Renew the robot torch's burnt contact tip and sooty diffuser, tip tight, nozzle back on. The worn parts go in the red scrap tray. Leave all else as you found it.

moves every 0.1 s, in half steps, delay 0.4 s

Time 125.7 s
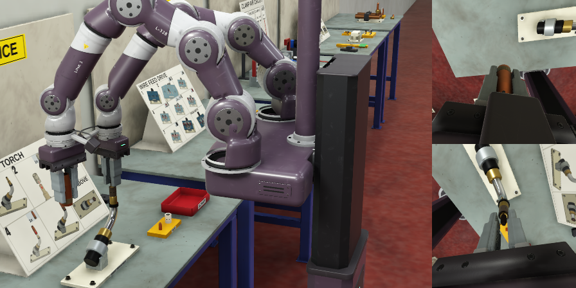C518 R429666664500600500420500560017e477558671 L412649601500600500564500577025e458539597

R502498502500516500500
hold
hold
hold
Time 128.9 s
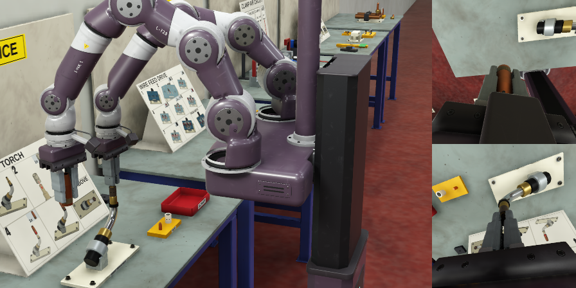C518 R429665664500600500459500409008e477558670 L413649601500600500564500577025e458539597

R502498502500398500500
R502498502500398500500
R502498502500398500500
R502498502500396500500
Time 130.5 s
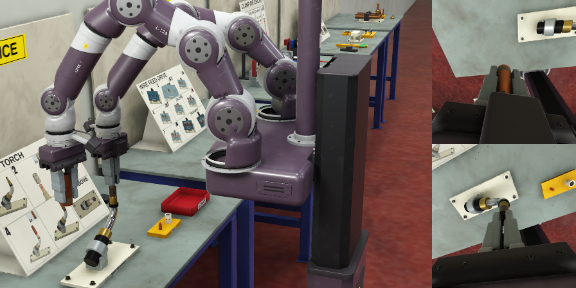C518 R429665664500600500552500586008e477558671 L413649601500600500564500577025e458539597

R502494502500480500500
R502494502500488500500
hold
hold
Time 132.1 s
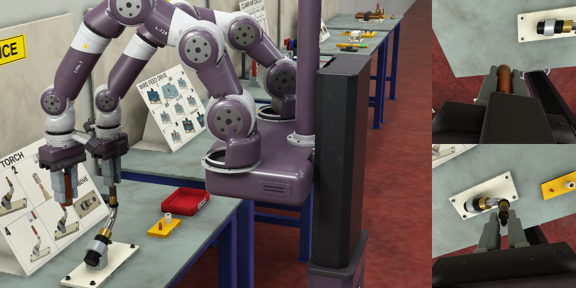C518 R429665664500600500555500583017e477558670 L412649601500600500564500577025e458539597

R502498500500606500500
R504498502500606500500
R504500502500606500500
R504500502500606500500
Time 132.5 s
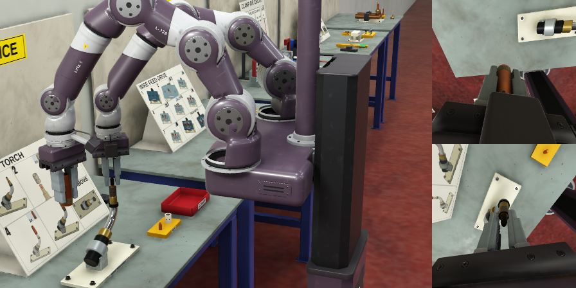C518 R429665664500600500599500514017e477558670 L412649601500600500564500577025e458539597

R502498500500608500500
R502498500500606500500
R504498502500606500500
R504498502500606500500
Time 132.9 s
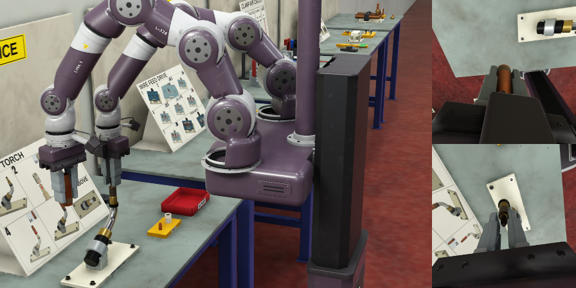C518 R429666664500600500578500438017e477558670 L412649601500600500564500577025e458539597

R502498502500608500500
R502498502500606502500
R502498502500606502500
R502498502498606500500
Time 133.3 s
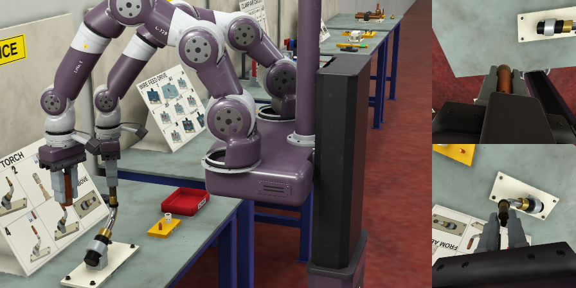C518 R429666664501600500509500400017e477558670 L412649601500600500564500577025e458539597

R502496502498608500500
R502496500500608500500
R504498500500606500500e494496499
R504498502500606500500 Le500502500
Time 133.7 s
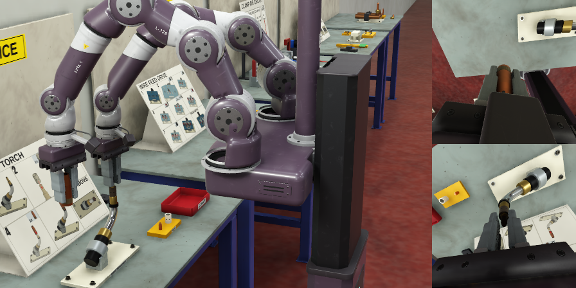C518 R429666664500600500434500425017e477558670 L412649601500600500564500577025e458539597

R502500502500606500500
R504500502500604500500
R502496502500594502500
R502498502500584500500
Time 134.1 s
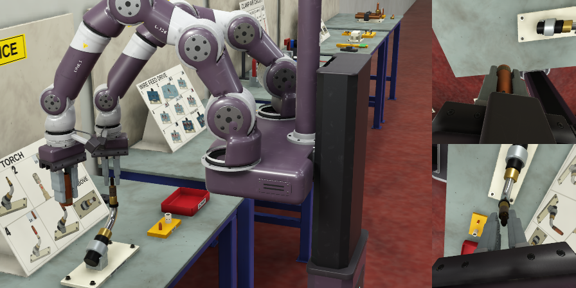C518 R429665664500600500400500497017e477557671 L412649601500600500564500577025e457538597

R502498500500570500500
R502498500502556500500
R504498502500542500500
R504498502500530502500
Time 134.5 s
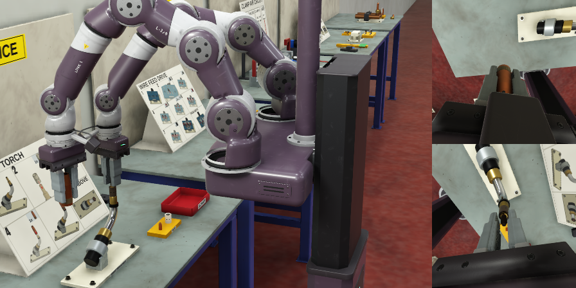C518 R429665664500600500425500566017e477558671 L412649601500600500564500577025e458539597

R504498502500516502500
R502498500500504500500
hold
hold
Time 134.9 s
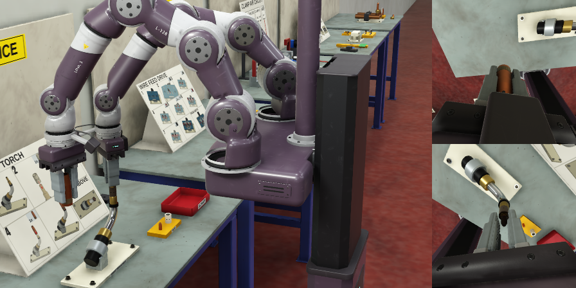C518 R429665664500600500457500590017e477558671 L412649601500600500564500577025e458539597

R502498502500500500483
hold
hold
hold
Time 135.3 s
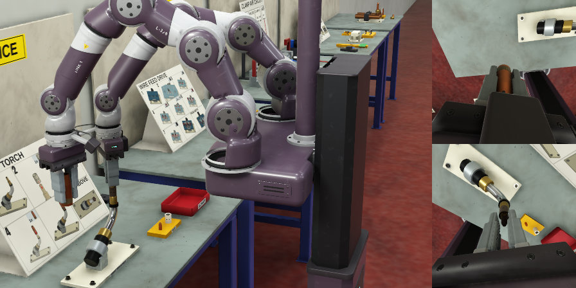C518 R429665664500600500461500592017e477558670 L412649601500600500564500577025e458539597

hold
hold
R504500502500486500500e494496499
R504500502500472500500 Le498502500
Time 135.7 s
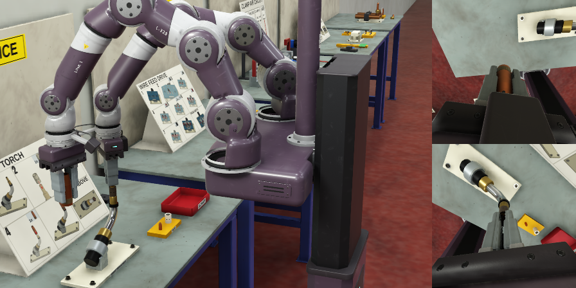C518 R429665664500600500461500592008e477558671 L412649601500600500564500577025e458539597

R504498502500472500500
R504498502500472500500
R504498502500464500500
R504498502500452500500
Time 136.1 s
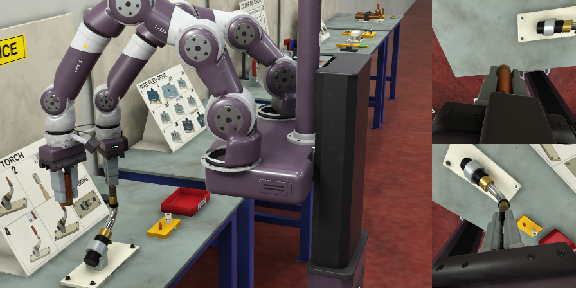C518 R429665664500600500454500589008e477557670 L412649601500600500564500577025e457538597

R504498502500440500500
R502500502500428500500
R502498502500416500500
R502498502500404500500
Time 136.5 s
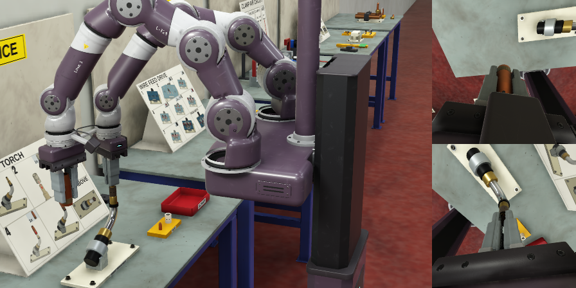C518 R429665664500600500433500574008e477558670 L412649601500600500564500577025e458539597

R502498502500400500500
R502500502500400500500
R502498502500398500500
R502498502500398500500
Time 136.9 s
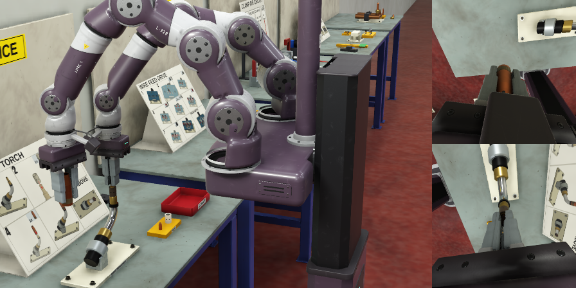C518 R429665664500600500403500524008e477558670 L413649601500600500564500577025e458539597

R502498502500400500500
R502500502500400500500
R502500502500398500500
R502500502500398500500
